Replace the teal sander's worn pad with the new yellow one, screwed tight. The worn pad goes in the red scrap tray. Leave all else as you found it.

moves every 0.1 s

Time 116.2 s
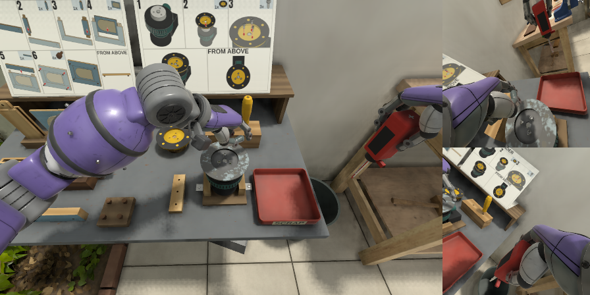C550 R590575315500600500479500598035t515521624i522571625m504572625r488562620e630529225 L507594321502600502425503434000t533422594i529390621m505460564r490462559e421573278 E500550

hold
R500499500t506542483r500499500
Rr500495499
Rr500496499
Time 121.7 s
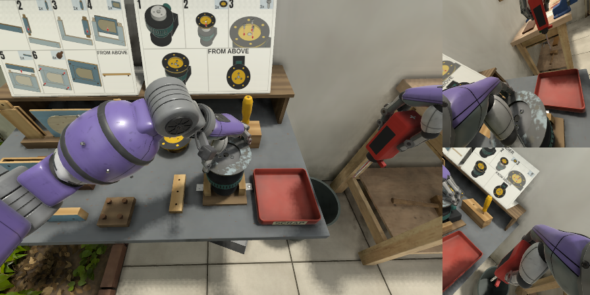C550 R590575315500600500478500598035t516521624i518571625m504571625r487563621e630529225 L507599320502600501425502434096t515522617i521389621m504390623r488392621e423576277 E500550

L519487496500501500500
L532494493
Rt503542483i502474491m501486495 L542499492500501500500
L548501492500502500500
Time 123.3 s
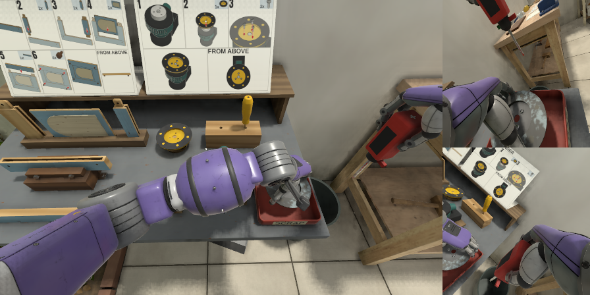C550 R590575315500600500478500598035t516521624i522571625m505572625r488564621e631529225 L551626313502600501422502437096t515522618i522389621m504390623r488392621e458586277 E500550

hold
hold
L499507499500500499500
L499514497
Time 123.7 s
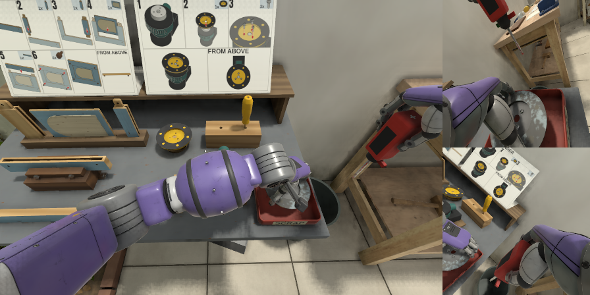C550 R590575315500600500478500598035t516521624i522571625m505572625r488564621e630529225 L550629313503600501422503437096t515522617i522389621m504390623r488393621e458587277 E500550

L499519497499500499500
L500518498500500498500
L500516499500500499500
L500512500
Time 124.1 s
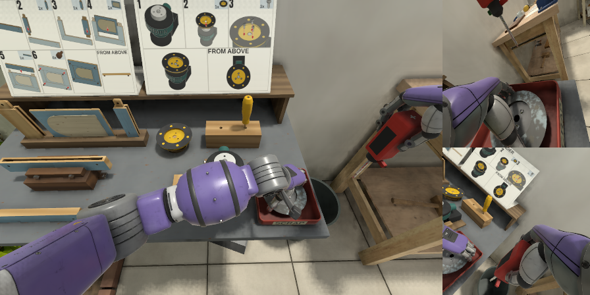C550 R590575315500600500478500598035t516521624i522571625m505572625r488564621e631529225 L550635312504600501422504437096t515522617i522389621m504390623r488393621e458589274 E500550

L500509500
L499507500
L499504500
hold
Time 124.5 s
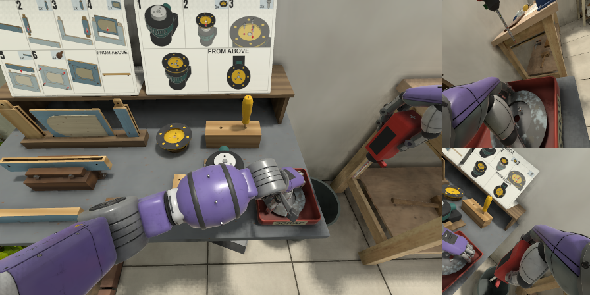C550 R590575315500600500478500598035t516521624i522571625m505572625r488564621e631529225 L550639312504600501422504437096t515522617i522389621m504390623r488393621e458590273 E500550

L500500500
hold
Lt502498501i499507503m501502500
Lt499499500i500502501m500501500r500501500
Lt499500500i500500499m500499500r500499500
Lt497501499i500499499m500498499r500498499
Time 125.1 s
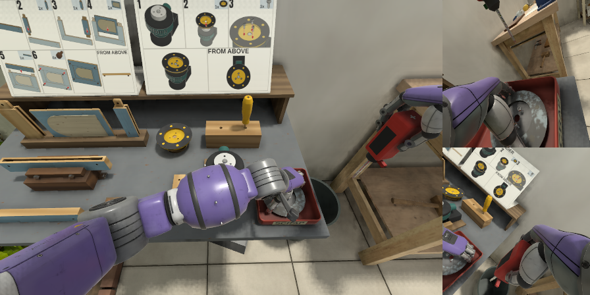C550 R590575315500600500478500598035t516521624i522571625m505572625r488564621e631529225 L550639312504600501422504437096t516522617i522388621m504390623r488392621e458590273 E500550

Lt500503499i500499499m500498499r500498499
Lt502503498i500498499m500498498r500498498
Lt499505496i500493495m500493495r500493496
Lt499506496i500490493m500489492r500490493
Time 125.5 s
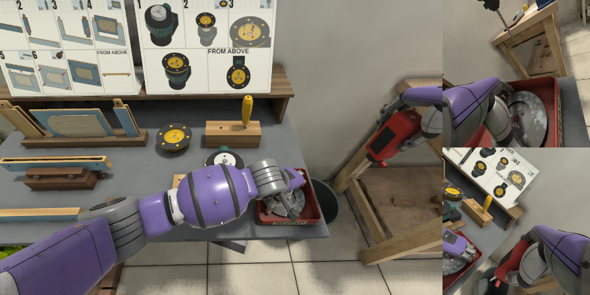C550 R590575315500600500478500598035t516521624i522571625m505572625r488564621e631529225 L550639312504600501422504437096t516526615i522385619m504386621r487388619e458590273 E500550

Lt499504497
Lm500494496r500492494
Lr500494496
hold
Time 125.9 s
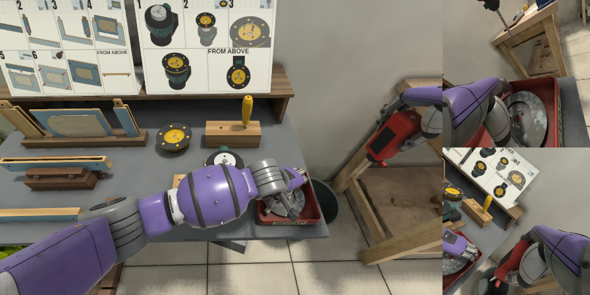C550 R590575315500600500478500598035t516521624i522571625m505572625r488564621e631529225 L550639312504600501422504437096t515530612i522377613m504377614r487377611e458590273 E500550

L499500501
hold
L499499500
L500492499
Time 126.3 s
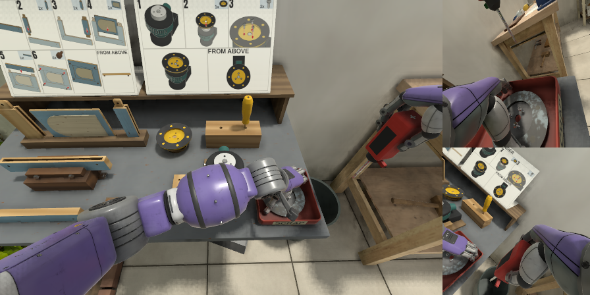C550 R590575315500600500478500598035t516521624i522571625m505572625r488564621e631529225 L550638312504600501422504437096t515530612i522377613m504376614r487376610e458590273 E500550

L500484500
L500475500
L500468499e498490510
L500460498e499487513
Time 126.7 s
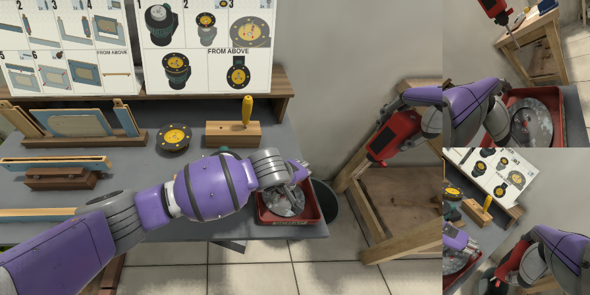C550 R590575315500600500478500598035t516521624i522571625m505572625r488564621e631529225 L550628312504600501422504437096t515530612i522377613m504376614r487376610e457588276 E500550

L500453497e500485514
L500448499e503483516
L500448501e505481517
L495452504
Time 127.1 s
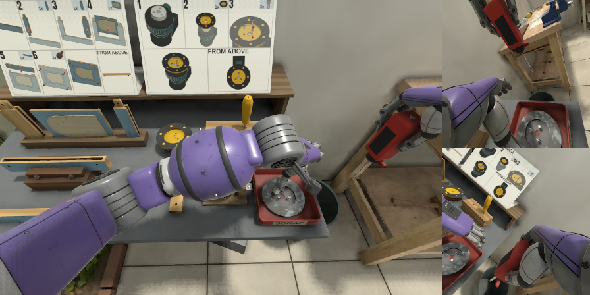C550 R590575315500600500478500598035t516521624i522571625m505572625r488564621e631529225 L550607312504600501422504437096t515530612i522377613m504376614r487376610e458580283 E500550

L488456509
L475470516
L464483522500499500500
L457492526
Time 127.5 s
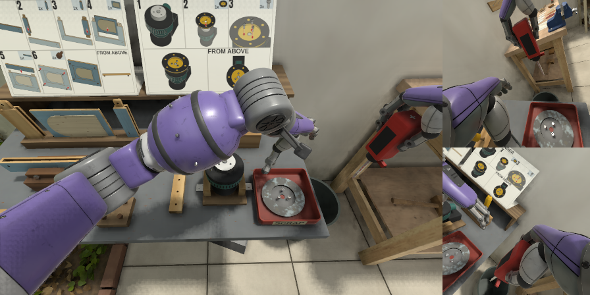C550 R590575315500600500478500598035t516521624i522571625m505572625r488564621e630529225 L540593318504600501423504437096t515530612i522377613m504376614r487376610e451575287 E500550

L456496528500499501500
L457499526
L455500526500499501500
L455500526
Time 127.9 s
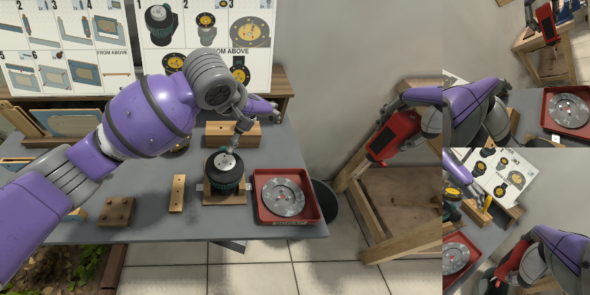C550 R590575315500600500478500598035t516521624i522571625m505572625r488564621e630529225 L520592330503600501423503436096t515530612i522377613m504376614r487376610e437572285 E500550

L455498527500499500500
L455497527
L455498527500499501500
L456500526500499501500
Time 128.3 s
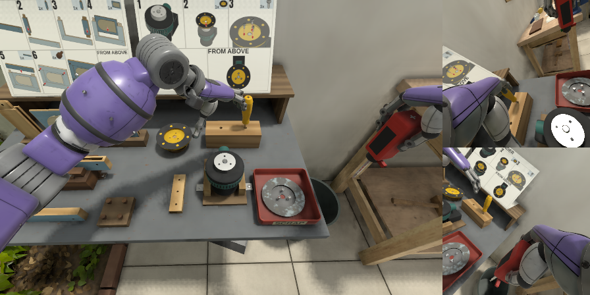C550 R590575315500600500478500598035t516521624i522571625m505572625r488564621e631529225 L500591342503600501424503435096t515530612i522377613m504376614r487376610e425569283 E500550

L456501526
L455503527500499501500e483490496
L456507528e486491497
L459515526500499500500e491496497
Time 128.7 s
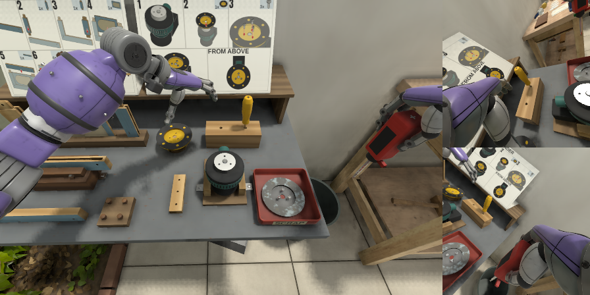C550 R590575315500600500478500598035t516521624i522571625m505572625r488564621e631529225 L480592353502600501425502434096t515530612i522377613m504376614r487376610e418565281 E500550

L463525523
L467534518
L473541514501499501500
L481543511
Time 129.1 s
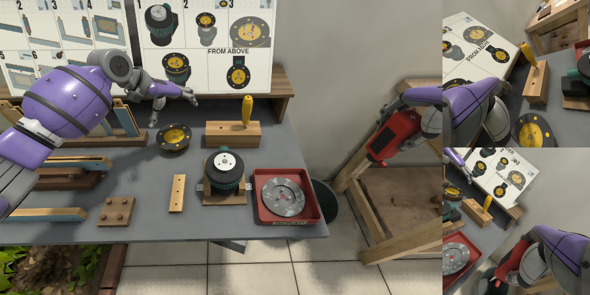C550 R590575315500600500478500598035t516521624i522571625m505572625r488564621e631529225 L466607362502600501425502434096t515530612i522377613m504376614r487376610e417568279 E500550

L489541508
L495532505
L497521502
L499510500
